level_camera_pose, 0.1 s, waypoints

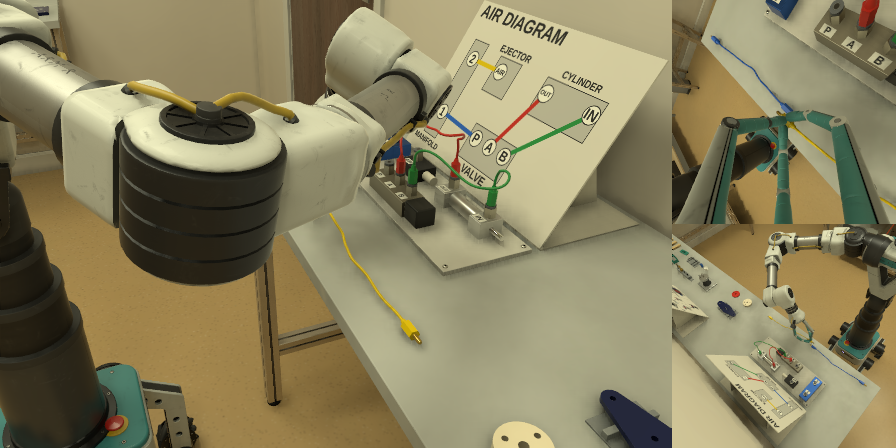R -37 436 809, -25 85 46, 43 52 -74, 2, tips 0 -2 196, 10 4 198, -9 4 198. Base. Camera 494, 0 52 85, 100 0 0
R491609452475585546543552426002t500500500i500500500m500500500 B500500500

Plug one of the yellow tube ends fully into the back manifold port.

R488606483499599513554512417000t500506498i486493494m514493494
